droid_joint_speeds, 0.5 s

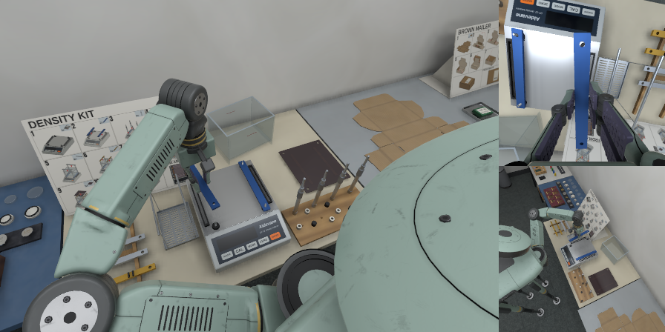R joints -63 109 64 115 61 104 125, 605 4 1006, 0 1 -100, 9 100 1, 21. Torso joints 603. Base. Camera 207 156 1542, 51 -40 -76, -60 -80 1

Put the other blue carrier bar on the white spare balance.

[0.00, -0.19, 0.21, 0.22, 0.24, -0.15, 0.17, 1.00, 0.002, 0.000, 0.000, 0.000]
